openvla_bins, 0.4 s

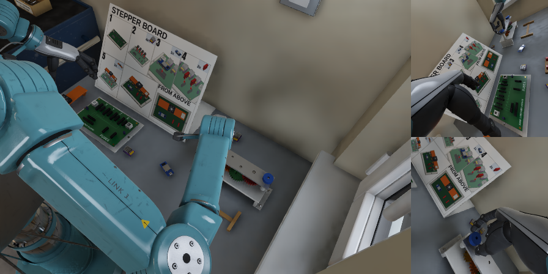R 24 18 808, -7 58 81, 27 -77 57, 9, tips -1 30 125, 32 63 125, 7 44 70. L -389 -174 834, -7 58 81, -95 22 -24, 96, tips 15 12 123, 21 -106 124, 4 -106 125. Base. Camera 786, 7 -58 -81

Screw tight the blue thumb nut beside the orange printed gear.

128 128 128 128 128 128 0 136 132 128 123 122 127 128 128 128 128 128 128 128 128 128 255 128 128 128 128 128 128 128 128 128 128 128 128
